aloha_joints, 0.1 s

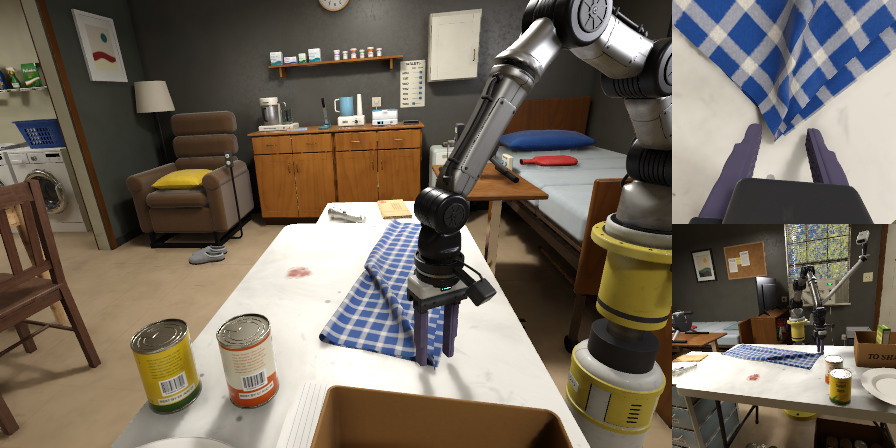R joints -28 37 22 88 0 32 90, 411 217 25, 0 0 -100, -88 -47 0, 38. Camera 476 694 419, 16 -93 -34, -99 -14 -6
[-0.488, 0.654, 0.389, 1.541, -0.005, 0.560, 1.571, 0.48]

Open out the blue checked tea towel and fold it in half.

[-0.472, 0.586, 0.373, 1.575, -0.005, 0.608, 1.537, 0.56]
